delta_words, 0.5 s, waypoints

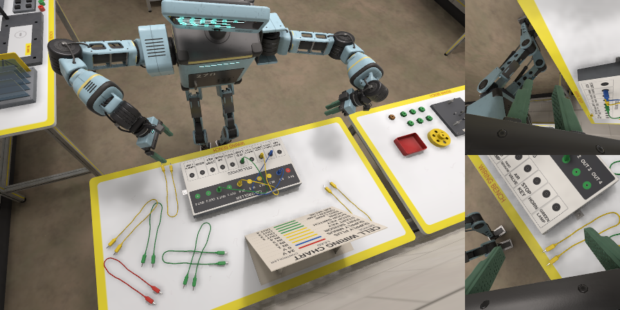R -201 842 469, 47 88 -4, -9 0 -100, 110. L 501 873 708, -55 82 17, -33 -3 -94, 28. Base. Camera 1056, 6 88 46, 100 -7 0

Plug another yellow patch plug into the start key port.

R right 1 tipaway 0 L right 1 near 1 tipaway 0 B517570421
